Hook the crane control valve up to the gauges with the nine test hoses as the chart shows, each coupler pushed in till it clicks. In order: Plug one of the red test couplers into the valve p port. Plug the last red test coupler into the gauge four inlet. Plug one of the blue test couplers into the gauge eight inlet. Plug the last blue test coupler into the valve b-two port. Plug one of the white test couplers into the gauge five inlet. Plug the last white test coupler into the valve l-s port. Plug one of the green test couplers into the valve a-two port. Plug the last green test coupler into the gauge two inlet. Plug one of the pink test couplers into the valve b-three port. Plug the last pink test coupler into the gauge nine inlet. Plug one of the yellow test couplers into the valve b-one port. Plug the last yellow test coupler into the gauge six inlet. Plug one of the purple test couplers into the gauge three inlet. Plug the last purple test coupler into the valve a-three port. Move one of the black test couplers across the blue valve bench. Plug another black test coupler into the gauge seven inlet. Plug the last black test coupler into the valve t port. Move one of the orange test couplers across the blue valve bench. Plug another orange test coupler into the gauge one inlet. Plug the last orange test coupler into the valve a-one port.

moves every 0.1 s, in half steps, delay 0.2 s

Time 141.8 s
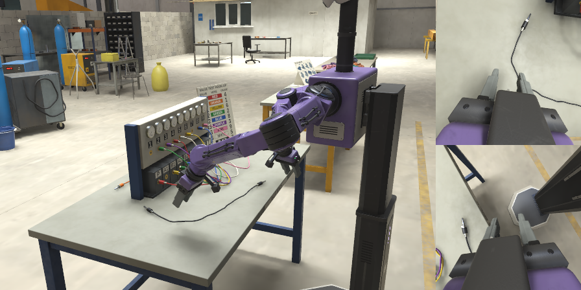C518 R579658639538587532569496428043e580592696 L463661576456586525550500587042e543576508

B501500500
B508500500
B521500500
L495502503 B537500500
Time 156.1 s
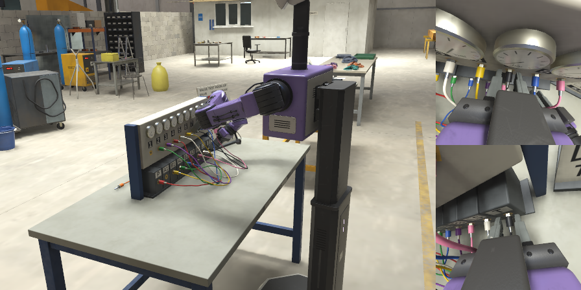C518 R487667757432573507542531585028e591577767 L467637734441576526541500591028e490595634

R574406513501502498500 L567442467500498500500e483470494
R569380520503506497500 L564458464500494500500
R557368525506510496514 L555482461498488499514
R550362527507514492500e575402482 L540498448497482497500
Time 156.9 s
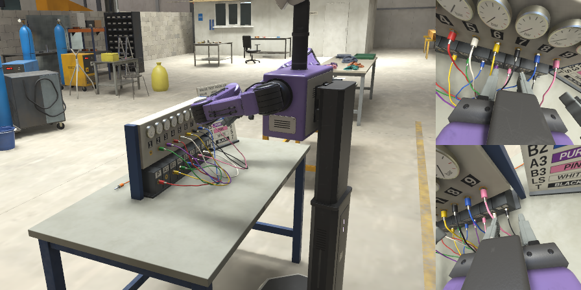C518 R505635764435575514549527583042e616552767 L483627723440577522534500594042e485589630

R557476499498530480500 L473500342495460475500e456496387
R555486499497530482500 L469502341496460473500e466500378
R557490499495530482500 L471502343497460476500e475502370
R559488500495530484500 L472500344499460477500e488506362
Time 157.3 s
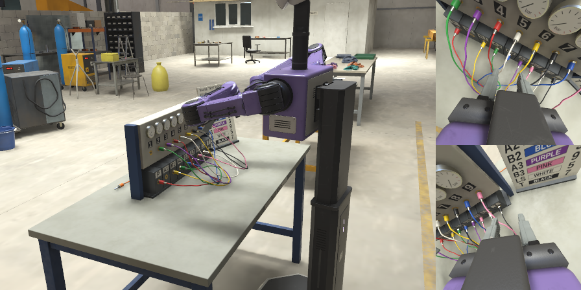C518 R517623765447581525566520573042e625547764 L481627695447585506510499600042e477587614

R561488499493530483500 L472500344499460477500e500508355
R559488498493530483500 L472500346502462475500e516508347
R555490499493528483500e521498492 L471502350504462476500e529506350
R550490501494526486500e539578510 L474502359503464478500e540500355
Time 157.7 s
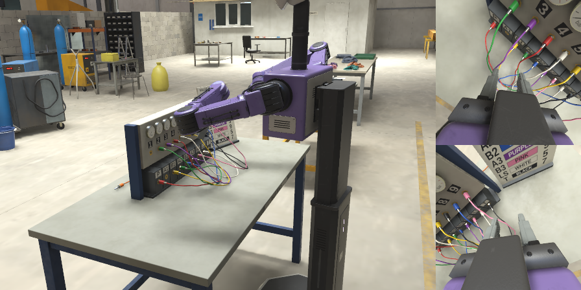C518 R527621765460586531579516559042e630545762 L475627667461592495486499599042e474589589

R548490501494526487500e549630518 L475500370504466482500
R551490504491526489500e540646513 L477500371504468482500e558464365
R555490505490528486500 L474500366506466483500e574428362
R556488503490530486500 L471500354509464480500e594402358
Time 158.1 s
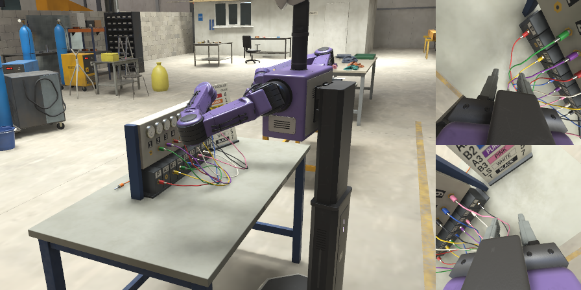C518 R536619765473591532589511545042e637556762 L470628641475597491464499593042e480589562

R557488499490530486500e518570491 L471500350511462480500
R557488499489532488500 L473502350513462479500
R558486502487532487500 L475504355514462482500
R556482503485532489500e516516490 L476508358517462480500
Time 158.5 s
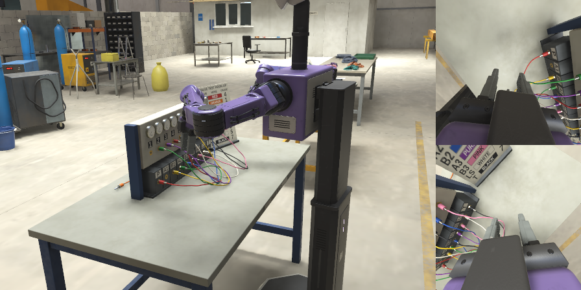C518 R545617766483594530595507530042e641576762 L466628619487599492448500585042e496574537

R553478505483532488500e515506492 L476510360519462481500
R552474502482534490500e511504491 L474516359521460480500
R550470501482536490500e513502492 L472520359525458481500e569482480
R548468501480536491500e516500490 L473526363526458483500e550498487
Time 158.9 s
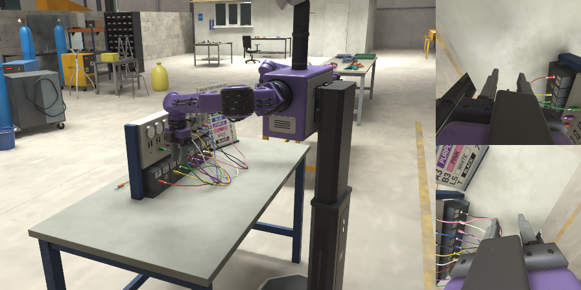C518 R556614767496597522600502509042e644581760 L461630588502600502427500568042e517558526

R546466502479534493500e515498492 L475528370526460485500e533506490
R539470502483528494500 L480524393521468488500e516504495
R530478503487522496500 L486518420517476493500e509506497
R518486502490514497500 L492512453510486495500e503504499
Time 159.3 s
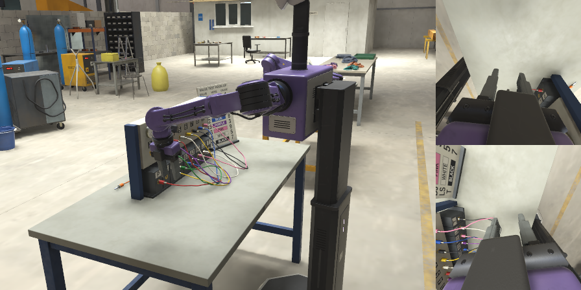C518 R564610767503599512599498490042e647582758 L456634566510598518413500550042e527555523

L497506478505492497500
R504498501
hold
hold
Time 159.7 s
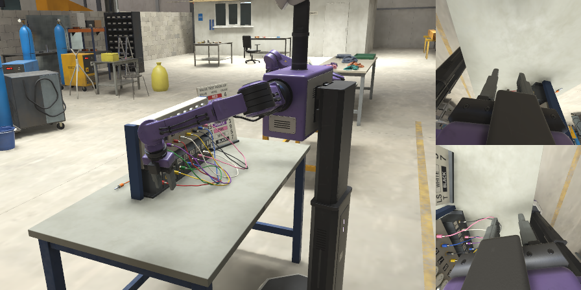C518 R570606767505600503597495477042e648582757 L454637552512595529407500536042e528556522

hold
hold
B497500501
B489500505
